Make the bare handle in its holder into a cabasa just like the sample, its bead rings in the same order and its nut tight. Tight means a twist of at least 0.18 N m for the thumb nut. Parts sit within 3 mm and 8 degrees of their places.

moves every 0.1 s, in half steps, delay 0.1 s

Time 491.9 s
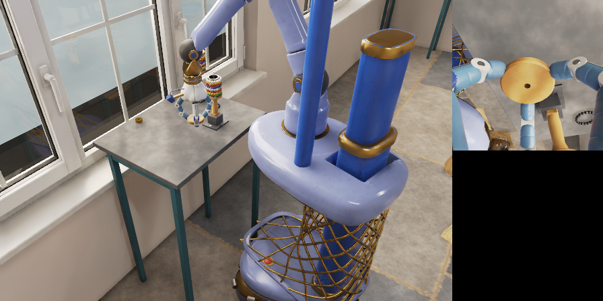C537 R466672534499600499486501599053t500465640i530517637m470517637e529560550

R486456500
R492456503
R494454506
R497454506
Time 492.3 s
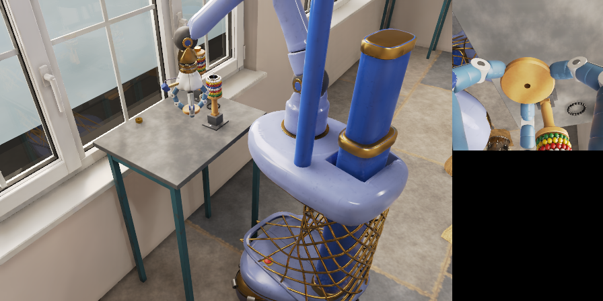C537 R464662535499600499486500599053t500465640i530517637m470517637e532558547

R499454507
R504456510500498497500i491495498
R504456513499496499500
R506456514499494499500
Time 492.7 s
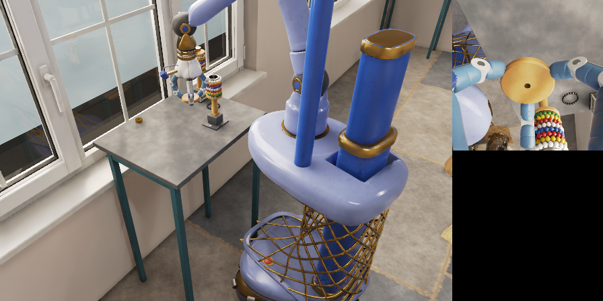C537 R464651537499600499484501599053t500465640i530518638m470517638e537555544

R510456516499492499500e524490493
R511458517499490499500e524490493
R516460521499488499500e524492490
R517464523499488499500
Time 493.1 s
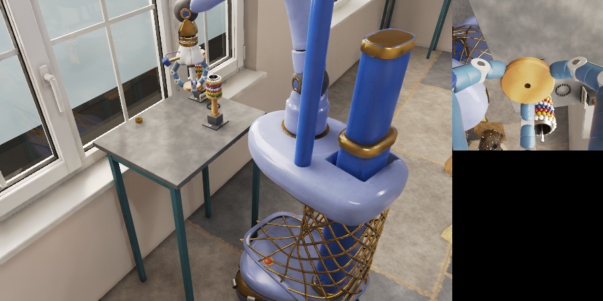C537 R466643541500600498477502597053t500465639i530518638m470517638e543553542

R518466524499488499500
R518468527499490499500
R518474527499492499500
R520482528499494499500
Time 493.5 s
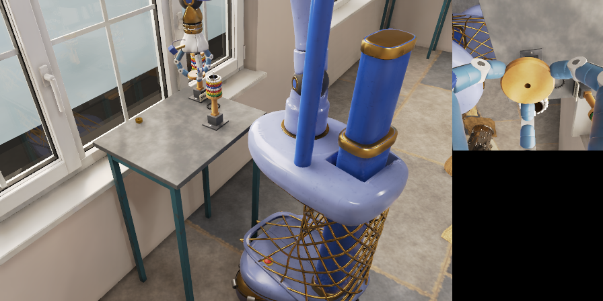C537 R471636547500600497469503595053t500465639i530518638m470517638e547551538

R523488531499496499500
R524494532
R526498534501498499500
R526500534
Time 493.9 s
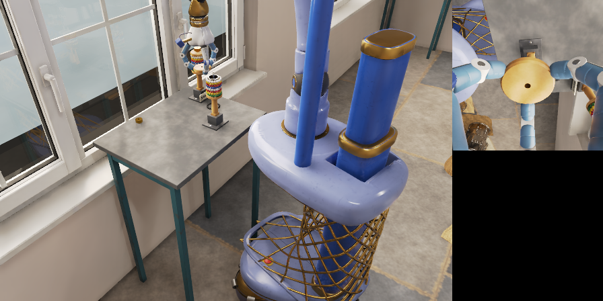C537 R476634553501600496467504594053t500465639i530518638m470517638e550550534

R526502534i491494496m509495497
R523504531
R520506528
R517508523
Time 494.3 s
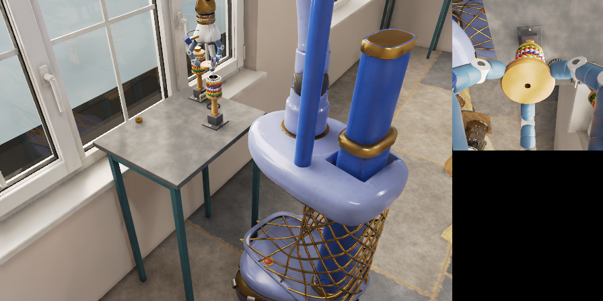C537 R480635560501600496467504594053t500465639i530517638m470517638e551549532

R514508517
R510510510
R506510506
R503508503
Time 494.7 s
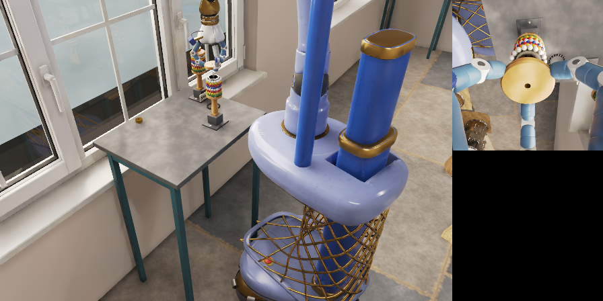C537 R483638563501600497467504594053t500465639i530517638m470517638e552549532

R500508500
hold
R500502500
hold
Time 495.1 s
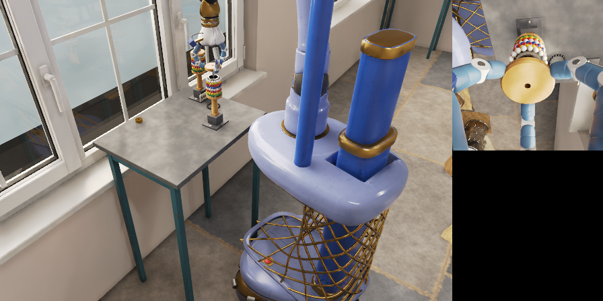C537 R483639563501600497467503594053t500465639i530517638m470517638e551550533

hold
R501502501
R501504501501500501500
R500504500503500503500
R501504499
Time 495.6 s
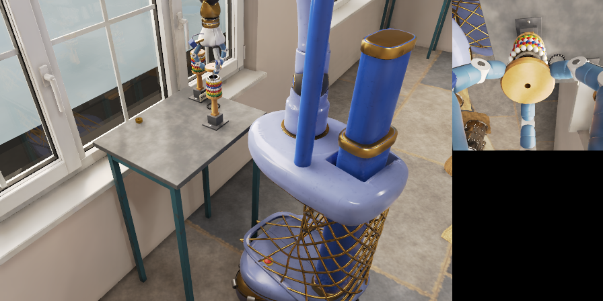C537 R483640563500600498467502594053t500465639i530517638m470517638e552549532

R501504499501500501500
hold
R500502500
hold
